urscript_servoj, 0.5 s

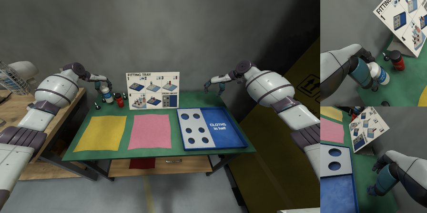R joints 66 51 -38 72 88 -72 -47, 795 -437 160, 0 1 -100, 61 79 0, 61, tips 21 17 153, 30 99 155, 6 99 155. L joints 68 39 -32 64 67 -69 -29, 881 406 145, -1 1 -100, -84 54 1, 51, tips 22 -20 153, 34 -92 155, 9 -91 154. Torso joints 524. Base. Head -3 46. Camera 164 -3 680, 70 -3 -72, -5 -100 0
servoj([1.1577, 0.8901, -0.6680, 1.2552, 1.5341, -1.2625, -0.8149]) # right
rq_move(124) # right
set_thumb([0.021, 0.017, 0.153]) # right
set_index([0.030, 0.099, 0.155]) # right
set_middle([0.006, 0.099, 0.155]) # right
servoj([1.1894, 0.6874, -0.5639, 1.1210, 1.1674, -1.2036, -0.5010]) # left
rq_move(146) # left
set_thumb([0.022, -0.020, 0.153]) # left
set_index([0.034, -0.092, 0.155]) # left
set_middle([0.009, -0.091, 0.154]) # left
set_torso([0.524])
set_base([0.000, 0.000, 0.0000])
set_head([-0.0483, 0.8001])

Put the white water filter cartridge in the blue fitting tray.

servoj([1.1553, 0.8907, -0.6679, 1.2557, 1.5348, -1.2615, -0.8156]) # right
set_thumb([0.022, 0.018, 0.153]) # right
set_middle([0.006, 0.098, 0.155]) # right
servoj([1.2993, 0.7086, -0.5513, 1.2307, 1.1609, -1.3655, -0.3794]) # left
rq_move(177) # left
set_thumb([0.023, -0.044, 0.149]) # left
set_index([0.032, -0.079, 0.153]) # left
set_middle([0.009, -0.079, 0.151]) # left
set_head([-0.0493, 0.7996])
